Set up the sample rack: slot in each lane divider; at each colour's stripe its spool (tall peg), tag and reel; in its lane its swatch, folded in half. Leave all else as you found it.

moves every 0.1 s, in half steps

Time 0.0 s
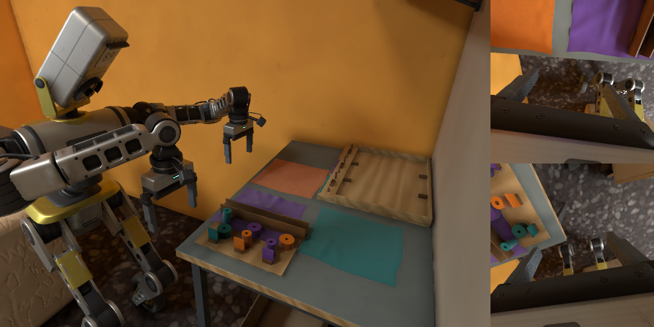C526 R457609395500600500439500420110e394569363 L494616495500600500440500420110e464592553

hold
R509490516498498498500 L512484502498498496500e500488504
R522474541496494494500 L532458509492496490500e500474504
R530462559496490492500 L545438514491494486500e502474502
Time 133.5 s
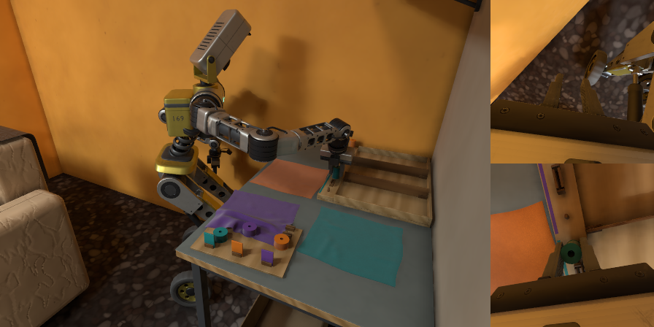C526 R587639504517594531588500452027e513588454 L454709636491599514514515402030e398618637

R500512500
R500508500
hold
hold
R500502500498500500514
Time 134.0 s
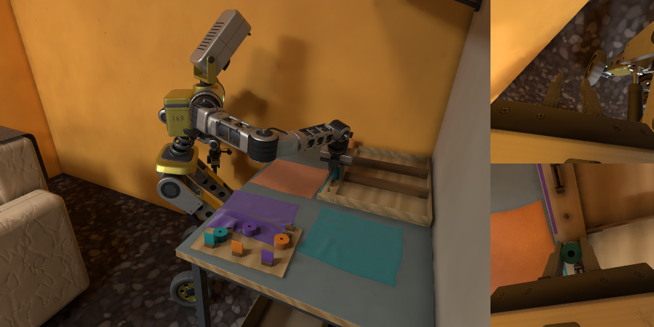C526 R587640504517594531588500452027e513588454 L454709636491599514514515402030e398618637

R500502500498500500509
R500502500500500500500
hold
hold
hold
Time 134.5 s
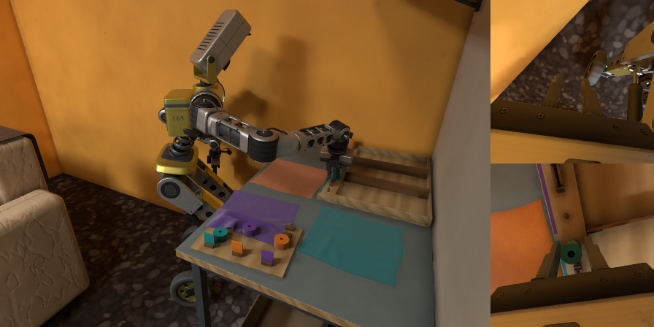C526 R587640504517594531588500452041e513588454 L454709636491599514514515402030e398618637

R500500500500500500505
hold
hold
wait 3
R496478496
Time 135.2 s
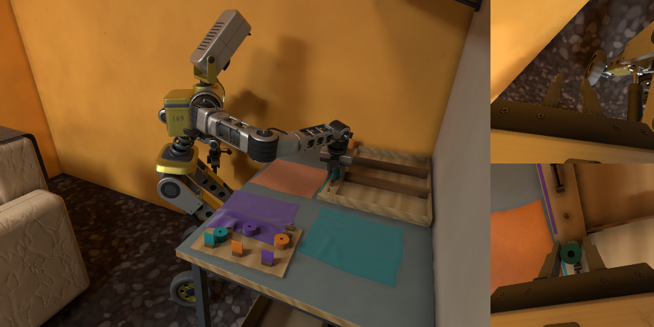C526 R586640504516594531588500452036e513588454 L454709636491599514514515402030e398618637

R494458492
R494450492
R492456492
R475460475498510502500
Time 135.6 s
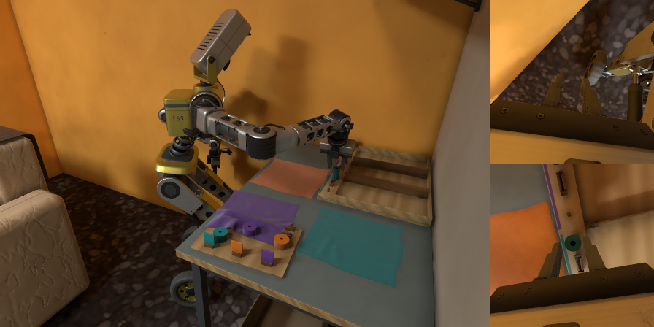C526 R585630501517594531587500451036e512585452 L454709636491599514514515402030e398618637

R458468456498520502500
R452472448498522502500
R454474448496522504500
R454474450496524504500
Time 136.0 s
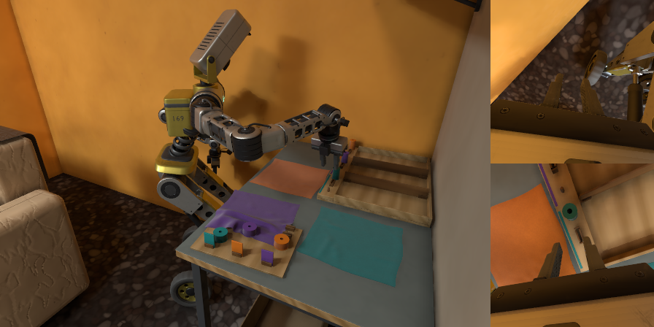C526 R575624490520595525578500437036e501582445 L454709636491599514514515402030e398618637

R450476450498524502500
R442486446498526502500
R434496443498530504500
R430502441500532504500
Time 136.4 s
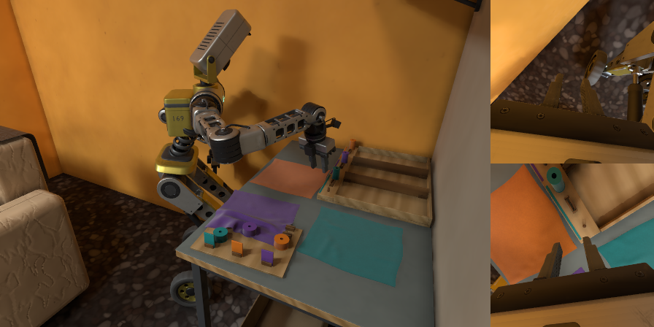C526 R562621478523595519563500422036e487581438 L454709636491599514514515402030e398618637

R430502441500532504500
R428502441500532504500
R426500443500532504500
R426500443500532504500
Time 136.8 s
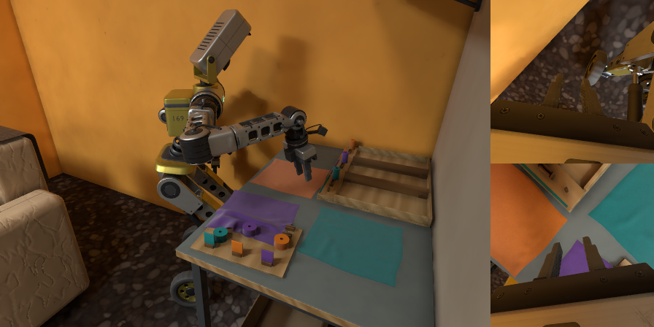C526 R546621466525596513542501409036e468580434 L454709636491599514514515402030e398618637

R428500443500532504500e416500501
R428500443500532504500e418502505
R426502443500532504500e416502511
R426500443500532504500e417500517
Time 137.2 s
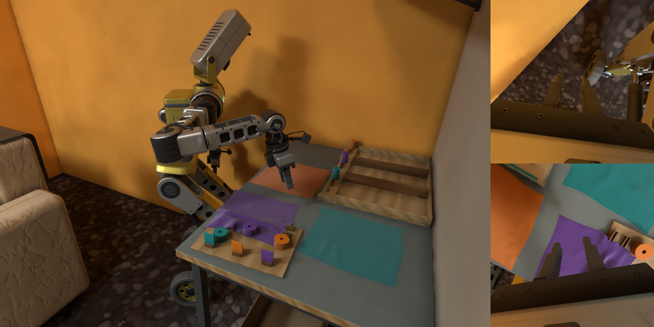C526 R530622453525597507519502402036e449580435 L454709636491599514514515402030e398617637

R424500445500532504500
R428500445500532504500
R430500445498532504500
R430500443498532504500
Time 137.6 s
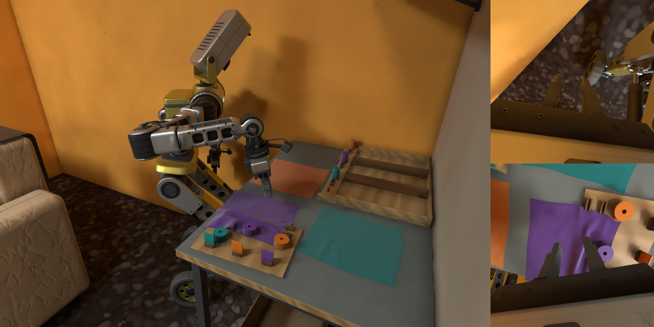C526 R515622441524597500495501400036e432579440 L454709636491599514514515402030e398618637

R428500441500532504500e439502532
R426502441500532504500e445504532
R426502443500532504500e449502534
R424500443498534504500e449498536
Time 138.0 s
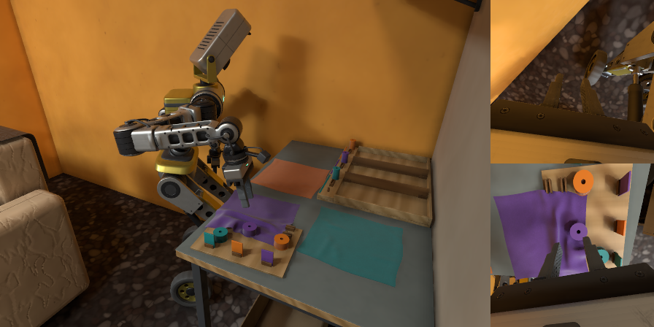C526 R499622429521598495471501404036e420579448 L454709636491599514514515402030e398617637

R424502445498530504500e457500534
R434510455500520502500
R443520470500510500500
R449520476
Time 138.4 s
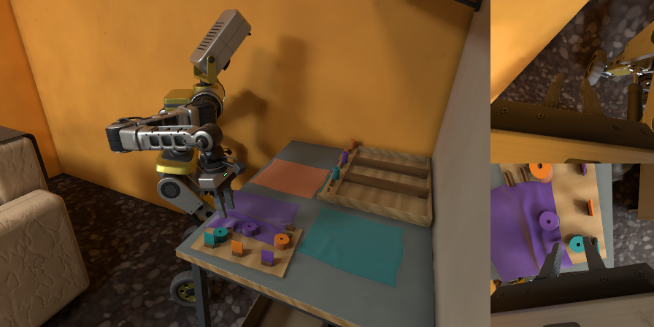C526 R485624420519598492459500409036e411580455 L454709636491599514514515402030e398617637

R451520476500502502500
R451522472500504502500
R453522472
R471514483
